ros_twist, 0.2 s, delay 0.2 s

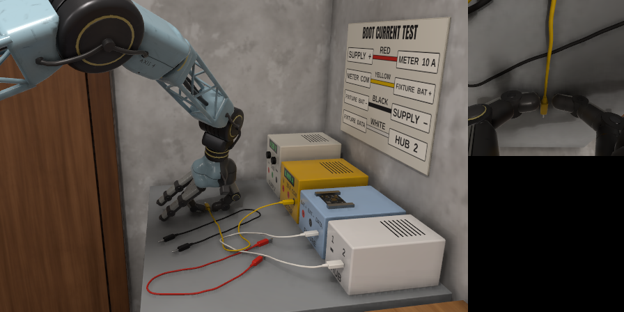R 866 277 806, 2 31 -95, -97 25 6, 16, tips 0 -20 158, 30 124 157, 0 18 160, -30 124 157. Camera 390 -631 1261, 50 82 -28, 85 -52 0

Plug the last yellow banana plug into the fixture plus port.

twist: {linear: {x: 0.000, y: 0.000, z: 0.000}, angular: {x: 0.00, y: 0.00, z: 0.00}}
gripper: {position: 0.003}
thumb: {thumb_x: 0.000, thumb_y: 0.000, thumb_z: 0.000}
index: {index_x: 0.000, index_y: 0.000, index_z: 0.000}
middle: {middle_x: 0.000, middle_y: -0.014, middle_z: 0.000}
ring: {ring_x: 0.000, ring_y: 0.000, ring_z: 0.000}
